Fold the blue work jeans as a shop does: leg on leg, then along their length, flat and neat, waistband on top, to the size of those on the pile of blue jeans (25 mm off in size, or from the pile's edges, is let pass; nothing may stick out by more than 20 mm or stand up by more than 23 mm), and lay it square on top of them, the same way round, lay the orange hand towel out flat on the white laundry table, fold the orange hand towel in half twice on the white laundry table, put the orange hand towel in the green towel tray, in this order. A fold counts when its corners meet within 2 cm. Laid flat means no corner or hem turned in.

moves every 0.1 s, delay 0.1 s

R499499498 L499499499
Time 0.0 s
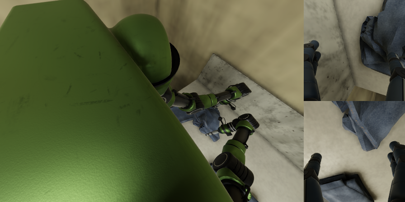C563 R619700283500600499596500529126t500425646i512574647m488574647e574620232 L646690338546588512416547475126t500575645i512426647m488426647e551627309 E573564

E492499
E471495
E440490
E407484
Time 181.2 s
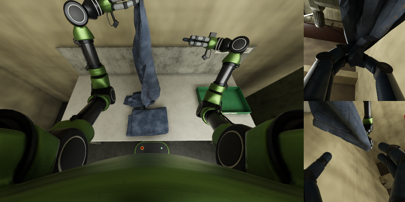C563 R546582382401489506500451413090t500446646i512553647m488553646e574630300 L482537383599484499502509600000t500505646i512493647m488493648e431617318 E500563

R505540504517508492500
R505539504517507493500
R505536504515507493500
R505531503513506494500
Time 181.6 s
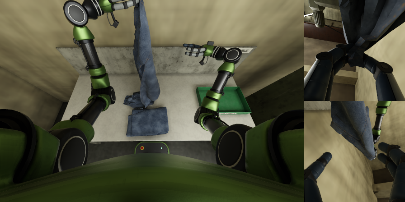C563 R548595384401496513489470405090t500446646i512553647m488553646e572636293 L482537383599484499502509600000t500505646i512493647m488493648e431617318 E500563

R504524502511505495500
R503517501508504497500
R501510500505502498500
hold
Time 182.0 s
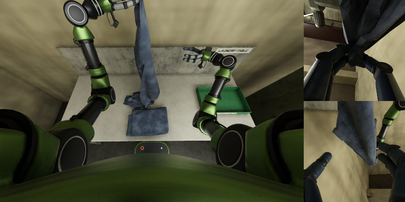C563 R550603386402499518482482403090t500446646i512553647m488553646e570639288 L482537383599484499502509600000t500505646i512493647m488493648e431617318 E500563

R500501499
hold
hold
hold
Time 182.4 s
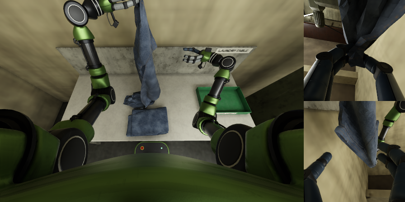C563 R550604386402500519482483403090t500446646i512553647m488553646e570640287 L482537383599484499502509600000t500505646i512493647m488493648e431617318 E500563

hold
R499499498
hold
R498499498
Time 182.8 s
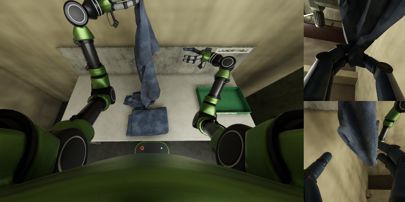C563 R550604386402500519482483403090t500446646i512553647m488553646e570640287 L482537383599484499502509600000t500505646i512493647m488493648e431617318 E500563

hold
hold
hold
hold
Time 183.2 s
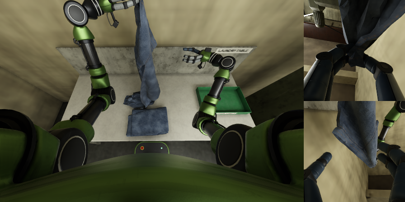C563 R550604386402500519482483403090t500446646i512553647m488553646e570640287 L482537383599484499502509600000t500505646i512493647m488493648e431617318 E500563

hold
hold
hold
hold
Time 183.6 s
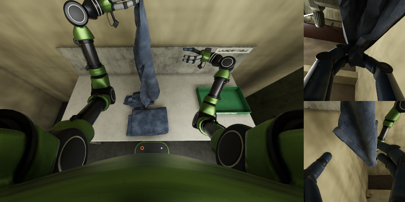C563 R550604386402500519482483403090t500446646i512553647m488553646e569640287 L482537383599484499502509600000t500505646i512493647m488493648e431617318 E500563

hold
hold
hold
hold
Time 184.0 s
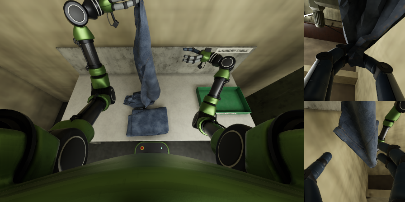C563 R550604386402500519482483403090t500446646i512553647m488553646e569640287 L482537383599484499502509600000t500505646i512493647m488493648e431617318 E500563

hold
hold
hold
hold
